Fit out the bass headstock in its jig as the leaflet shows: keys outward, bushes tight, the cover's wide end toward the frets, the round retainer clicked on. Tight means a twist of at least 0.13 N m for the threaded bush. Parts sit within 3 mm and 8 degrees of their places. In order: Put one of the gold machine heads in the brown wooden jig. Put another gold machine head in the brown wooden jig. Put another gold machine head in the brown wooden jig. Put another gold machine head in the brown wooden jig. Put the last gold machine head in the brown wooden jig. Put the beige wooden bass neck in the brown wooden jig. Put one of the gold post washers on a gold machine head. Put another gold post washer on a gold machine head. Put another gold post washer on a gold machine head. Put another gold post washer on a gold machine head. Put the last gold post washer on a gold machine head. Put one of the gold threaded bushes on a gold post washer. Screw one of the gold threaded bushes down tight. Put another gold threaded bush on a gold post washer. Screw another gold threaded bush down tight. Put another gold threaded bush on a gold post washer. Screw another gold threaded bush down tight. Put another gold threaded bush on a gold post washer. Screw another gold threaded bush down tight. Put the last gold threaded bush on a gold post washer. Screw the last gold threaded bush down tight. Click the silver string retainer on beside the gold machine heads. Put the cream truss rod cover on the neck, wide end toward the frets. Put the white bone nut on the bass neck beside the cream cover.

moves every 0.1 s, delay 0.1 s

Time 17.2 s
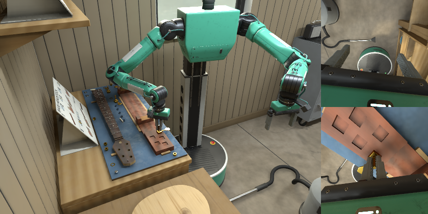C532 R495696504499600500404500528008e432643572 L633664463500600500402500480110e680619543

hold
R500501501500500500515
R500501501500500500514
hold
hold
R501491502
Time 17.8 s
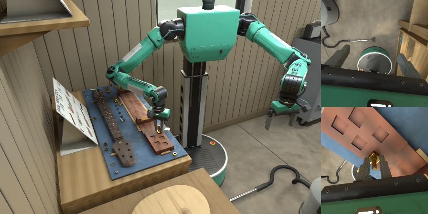C532 R495697503499600500404500528022e432643572 L633664463500600500402500480110e680619543

R501477502
R495468505
R484466512500501500500
R473474519500502500500
R466487524
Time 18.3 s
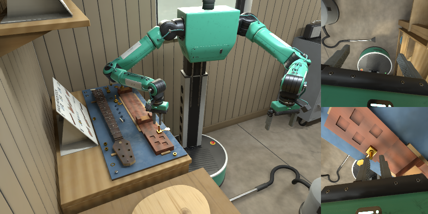C532 R492685506499600500404500529022e427636573 L633664463500600500402500480110e680619543

R463496527500502500505e469444527
R469499523e474435515
R480499517501501500497e484443502
R487499512e491464503
R489499511e496487510
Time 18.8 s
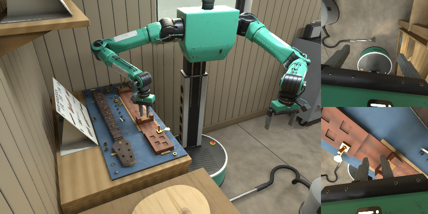C532 R476682516500600499405500531027e412605582 L633663463500600500402500480110e680619543

R488499512e498506520
R486499513e500516526
R485499513499501500500
R485499514e505521529
R485499515500501501500e505518528
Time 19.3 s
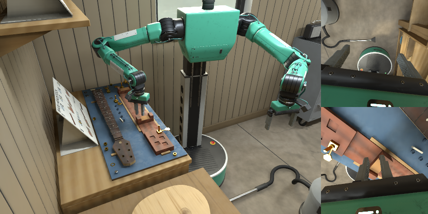C532 R468682521500600500405500532024e412609595 L633664463500600500402500480110e680619543

R488499513
R488499513
R482499519500501500500e509516533
R475499528e517525547
R472499534500502501500e525531553
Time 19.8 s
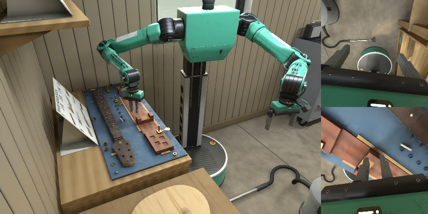C532 R460682528500600500406500533024e415618612 L633664463500600500402500480110e680619543

R474499534e525524547
R482500525e517513531
R488500516500501500500e514512519
R490499513e515515515
R488499518e514508518
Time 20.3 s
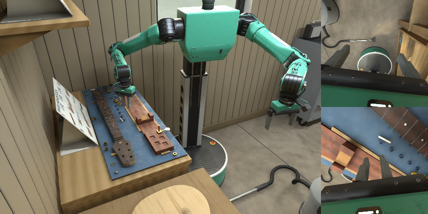C532 R446682544500600499407500536024e426629635 L633664463500600500402500480110e680619543

R483499529501501501500e518504529
R478499537500502501500e528509535
R479499538500502500500e529507535
R483500533e526508527
R489500522500501501500e520509516
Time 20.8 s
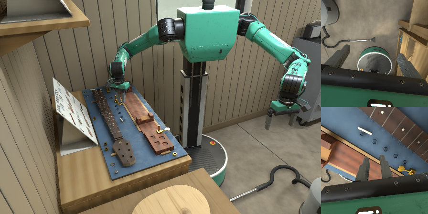C532 R436682559500600499407500538024e439634652 L633664463500600500402500480110e680619543

R493500515e515508510
R493499517
R490499526501501500500e516499517
R486499539500502500500e531506523
R482499550500502500500e541508527
